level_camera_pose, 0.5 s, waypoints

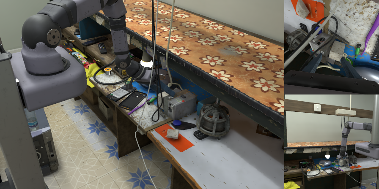R 113 699 1113, 72 68 14, -53 39 75, 80. Camera 787, 0 54 84, 100 0 0
R528675528572568514447539575080

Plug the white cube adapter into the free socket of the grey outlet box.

R526678525569571513447538576076
